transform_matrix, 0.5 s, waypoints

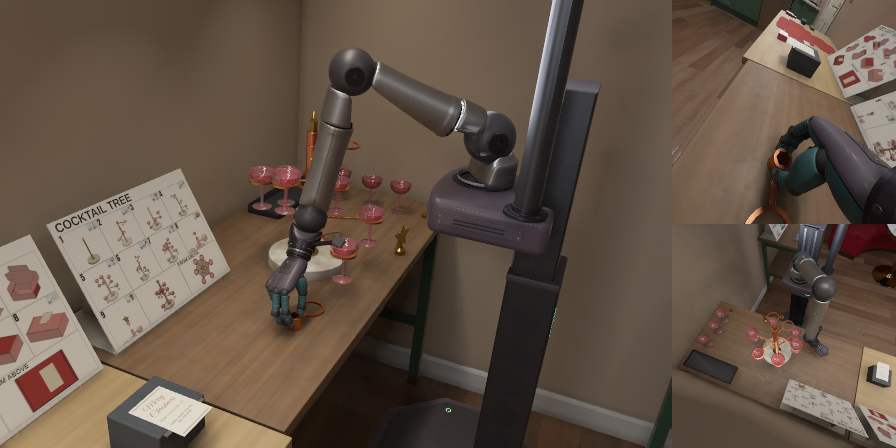R 381 315 28, -19 4 -98, 22 98 0, 24, tips 15 26 124, 24 64 125, 6 66 125, -10 40 59, -21 40 53. Base. Camera -151 1326 775, 37 -84 -41, -90 -42 6
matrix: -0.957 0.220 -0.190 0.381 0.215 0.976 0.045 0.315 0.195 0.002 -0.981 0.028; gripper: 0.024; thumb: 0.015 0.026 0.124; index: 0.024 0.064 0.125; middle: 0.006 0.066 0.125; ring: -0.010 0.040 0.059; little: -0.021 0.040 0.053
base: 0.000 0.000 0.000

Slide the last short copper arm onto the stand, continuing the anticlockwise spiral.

matrix: -0.957 0.220 -0.190 0.380 0.215 0.976 0.045 0.319 0.195 0.002 -0.981 0.059; gripper: 0.008; thumb: 0.017 0.047 0.118; index: 0.022 0.052 0.121; middle: 0.006 0.056 0.121; ring: -0.011 0.042 0.056; little: -0.021 0.041 0.051
base: 0.000 0.000 0.001
